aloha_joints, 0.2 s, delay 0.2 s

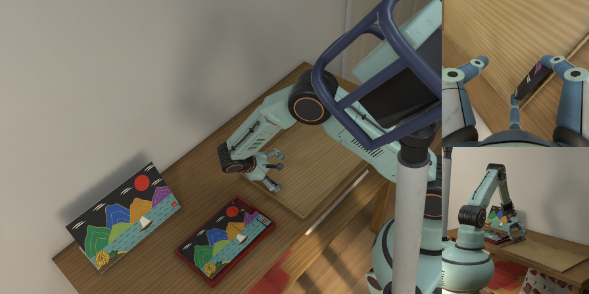R joints -25 40 97 -40 62 -33, 447 79 66, -4 -60 -80, 5 80 -60, 99, tips 0 -58 147, 50 27 146, -50 27 147. Torso joints 278. Base. Camera -226 748 1221, 56 -40 -73, -69 -71 -13
[-0.443, 0.706, 1.696, -0.698, 1.089, -0.581, 0.69, 0.000, -0.058, 0.147, 0.050, 0.027, 0.146, -0.050, 0.027, 0.147, 0.278, 0.000, 0.000, 0.000]

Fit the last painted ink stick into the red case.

[-0.485, 0.835, 1.610, -0.840, 1.334, -0.473, 0.59, 0.000, -0.059, 0.147, 0.045, 0.026, 0.147, -0.045, 0.026, 0.147, 0.278, 0.000, 0.000, 0.000]
